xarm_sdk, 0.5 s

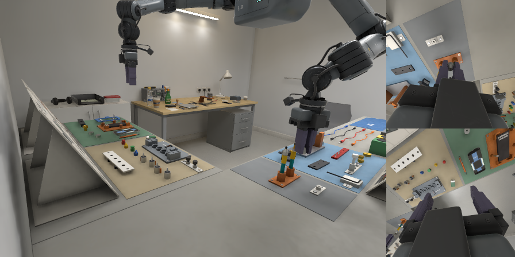R 577 -161 286, 0 0 -100, 0 -100 0, 94. L 162 432 136, 1 0 -100, 97 -23 1, 16. Base. Camera 719 844 360, -40 -87 -28, -91 40 4
right.set_servo_cartesian([577.0, -160.5, 286.1, -180.0, 0.1, 0.0])
right.set_gripper_position(850)
left.set_servo_cartesian([162.0, 432.2, 136.2, 179.7, 0.0, 76.5])
left.set_gripper_position(144)
base.move(0.0, 0.0, 0.0)

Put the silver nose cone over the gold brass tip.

right.set_servo_cartesian([577.0, -160.7, 286.2, -180.0, 0.1, 0.0])
left.set_servo_cartesian([127.1, 375.0, 162.8, 179.8, 0.1, 115.8])
left.set_gripper_position(0)
